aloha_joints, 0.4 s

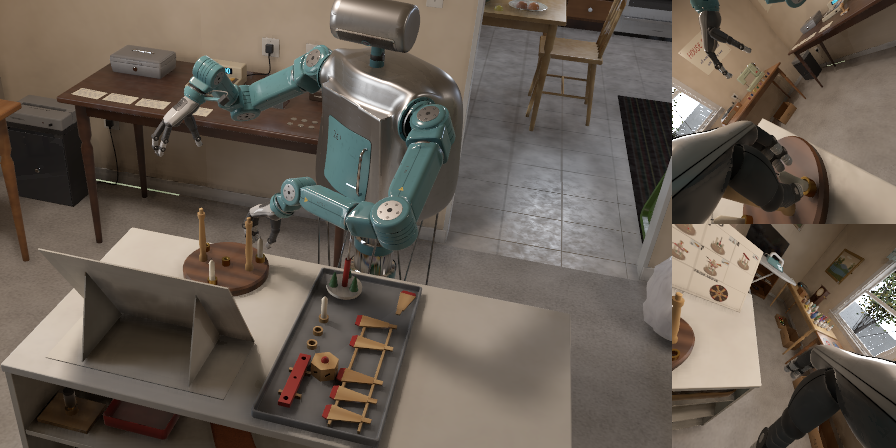R joints 42 44 -16 121 43 -101 33, 484 -295 230, 0 0 -100, 100 0 0, 96, tips 15 -12 123, 21 106 124, 4 106 125. L joints 69 38 -88 116 52 -48 15, 406 30 83, 9 -3 -100, -38 92 -6, 28, tips 15 -26 124, 21 -68 125, 4 -68 125. Torso joints 355. Base. Camera 1205 1465 1157, -50 -69 -53, -83 56 6
[1.206, 0.663, -1.537, 2.025, 0.899, -0.835, 0.268, 0.29, 0.015, -0.026, 0.124, 0.021, -0.068, 0.125, 0.004, -0.068, 0.125, 0.724, 0.768, -0.282, 2.118, 0.744, -1.771, 0.573, 1.00, 0.015, -0.012, 0.123, 0.021, 0.106, 0.124, 0.004, 0.106, 0.125, 0.355, 0.000, 0.000, 0.000]

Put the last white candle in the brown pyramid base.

[1.329, 0.706, -1.510, 2.096, 1.070, -0.885, 0.218, 0.29, 0.015, -0.025, 0.124, 0.021, -0.068, 0.125, 0.004, -0.069, 0.125, 0.724, 0.768, -0.283, 2.118, 0.743, -1.770, 0.574, 1.00, 0.015, -0.012, 0.123, 0.021, 0.106, 0.124, 0.004, 0.106, 0.125, 0.355, 0.000, 0.000, 0.000]
